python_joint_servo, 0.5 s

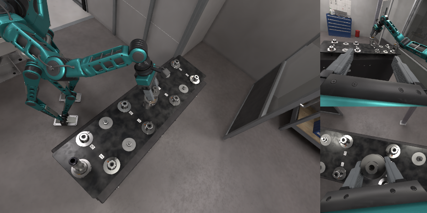R joints 79 43 -38 58 -136 95 21, 627 -477 177, 43 -18 -88, -40 -92 0, 52. L joints 28 52 -1 142 -87 49 2, 359 101 284, 43 -90 -7, -90 -44 5, 94. Torso joints 229. Camera 466 -849 730, 28 46 -84, 96 -10 27
right.servo_j([1.382, 0.756, -0.657, 1.014, -2.371, 1.665, 0.360])
right.gripper.move(0.052)
left.servo_j([0.488, 0.908, -0.019, 2.481, -1.511, 0.858, 0.031])
left.gripper.move(0.094)
torso.move(0.229)

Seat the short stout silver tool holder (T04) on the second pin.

right.servo_j([1.556, 0.717, -0.706, 0.565, -2.450, 1.485, 0.199])
right.gripper.move(0.042)
left.servo_j([0.469, 0.910, -0.001, 2.485, -1.499, 0.856, 0.021])
